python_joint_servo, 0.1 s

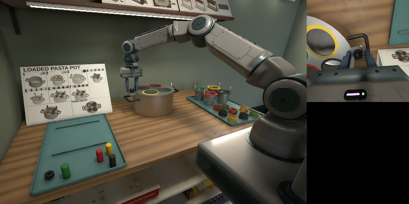R joints -4 60 41 59 -36 73 -139, 676 256 1031, -1 0 -100, 1 100 0, 38. Torso joints 615. Base. Camera -141 531 1308, 83 -42 -38, -44 -90 2
arm.servo_j([-0.076, 1.051, 0.718, 1.021, -0.637, 1.273, -2.432])
arm.gripper.move(0.038)
torso.move(0.615)
base.move(0.000, 0.000, 0.000)

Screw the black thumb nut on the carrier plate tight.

arm.servo_j([-0.077, 1.051, 0.718, 1.022, -0.637, 1.273, -2.430])
arm.gripper.move(0.032)
